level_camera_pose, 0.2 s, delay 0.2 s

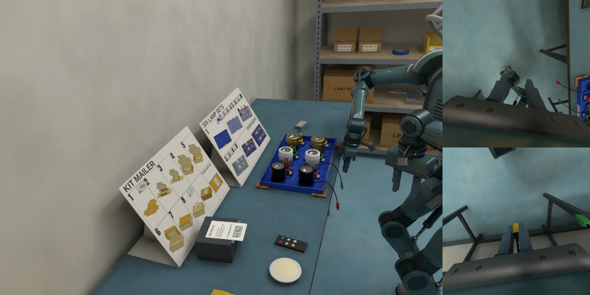R 466 872 1344, -14 99 3, -30 -1 -95, 12. L 457 626 826, 0 100 0, -61 0 80, 39. Base. Camera 1605, -5 47 88, 100 10 0
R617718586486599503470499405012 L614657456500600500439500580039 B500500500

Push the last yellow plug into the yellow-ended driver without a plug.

R617716586486599503470499405000 L614657457
